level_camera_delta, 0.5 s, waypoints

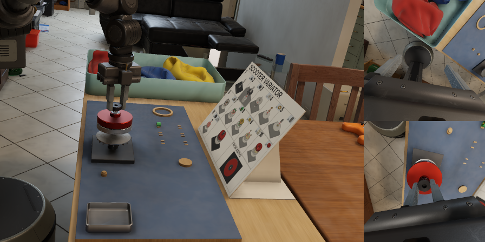R -124 463 1115, -2 100 0, 82 2 57, 29. L -319 299 1624, 0 100 0, 52 0 -85, 110. Base. Camera 623, 5 40 92, 99 -13 0

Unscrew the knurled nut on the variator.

R500500500500500500516 L500500500
